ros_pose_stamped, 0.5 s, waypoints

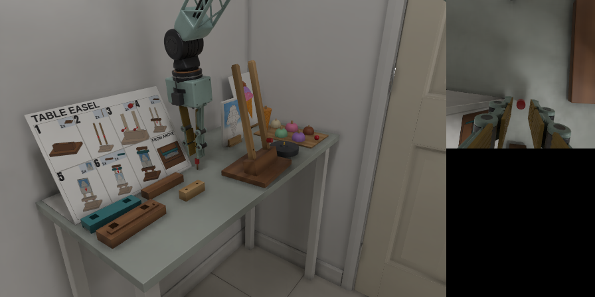R 943 -171 76, 0 -7 -100, -100 0 0, 28. Camera 254 526 486, 59 -71 -39, -78 -63 -2
pose: {position: {x: 0.9434, y: -0.1707, z: 0.0762}, orientation: {x: 0.707, y: -0.706, z: 0.023, w: 0.025}}
gripper: {position: 0.0278}

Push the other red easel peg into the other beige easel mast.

pose: {position: {x: 0.9436, y: -0.1707, z: 0.0546}, orientation: {x: 0.706, y: -0.706, z: 0.036, w: 0.038}}
